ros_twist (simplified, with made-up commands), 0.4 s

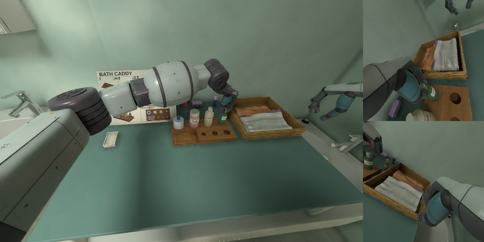R 616 -638 188, 5 0 -100, 100 0 5, 26, tips 22 35 153, 30 81 154, 6 82 155. L 764 -290 123, 5 -2 -100, -57 82 -5, 11, tips 22 -40 153, 30 -74 155, 6 -71 154. Base. Head -6 41. Camera 239 -8 528, 75 -7 -66, -10 -100 0

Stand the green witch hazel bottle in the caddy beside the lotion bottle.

right_twist: {linear: {x: 0.000, y: 0.000, z: 0.000}, angular: {x: 0.00, y: 0.00, z: 0.00}}
right_gripper: {position: 0.027}
right_thumb: {thumb_x: 0.000, thumb_y: 0.000, thumb_z: 0.000}
right_index: {index_x: 0.000, index_y: 0.000, index_z: 0.000}
right_middle: {middle_x: 0.000, middle_y: 0.000, middle_z: 0.000}
left_twist: {linear: {x: 0.002, y: 0.000, z: 0.005}, angular: {x: 0.00, y: 0.00, z: 0.00}}
left_gripper: {position: 0.015}
left_thumb: {thumb_x: -0.005, thumb_y: 0.039, thumb_z: 0.008}
left_index: {index_x: 0.002, index_y: -0.030, index_z: 0.009}
left_middle: {middle_x: -0.001, middle_y: -0.014, middle_z: 0.003}
cmd_vel: {linear: {x: 0.000, y: 0.000}, angular: {z: 0.000}}
head: {pan: 0.00, tilt: 0.00}
